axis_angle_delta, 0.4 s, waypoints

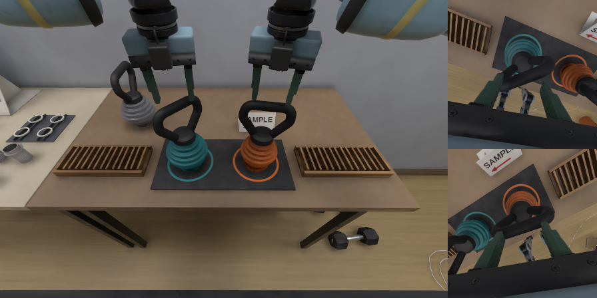R 546 -104 1031, 1 -1 -100, -29 -96 1, 63. L 547 109 1031, 0 1 -100, 13 -99 -1, 62. Base. Head 0 50. Camera 209 0 1251, 64 0 -77, 0 -100 0

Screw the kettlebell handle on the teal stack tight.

right position: 0.0 0.0 -0.1; rotation: -0.01 0.01 1.00 54.3
left position: 0.0 0.0 -0.3; rotation: 0.00 0.00 1.00 53.9
base: 0.0 0.0 0.0
